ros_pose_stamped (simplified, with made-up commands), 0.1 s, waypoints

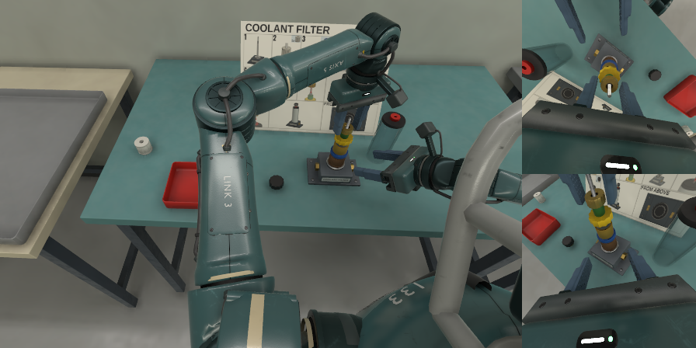R 470 -18 966, 58 59 -56, 72 -70 1, 66. L 527 41 1026, 0 0 -100, -39 92 0, 40. Base. Camera 34 207 1483, 60 4 -80, 6 -100 0
right_pose: {position: {x: 0.4697, y: -0.0182, z: 0.9659}, orientation: {x: -0.813, y: -0.346, z: -0.433, w: 0.179}}
right_gripper: {position: 0.0658}
left_pose: {position: {x: 0.5271, y: 0.0406, z: 1.0261}, orientation: {x: 0.201, y: -0.980, z: 0.002, w: 0.002}}
left_gripper: {position: 0.0400}
base: {forward: 0.0000, left: 0.0000, turn_left: 0.000}

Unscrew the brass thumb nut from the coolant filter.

right_pose: {position: {x: 0.4696, y: -0.0182, z: 0.9662}, orientation: {x: -0.813, y: -0.344, z: -0.433, w: 0.182}}
left_pose: {position: {x: 0.5271, y: 0.0407, z: 1.0253}, orientation: {x: 0.065, y: -0.998, z: 0.001, w: 0.002}}
base: {forward: -0.0004, left: 0.0002, turn_left: 0.000}
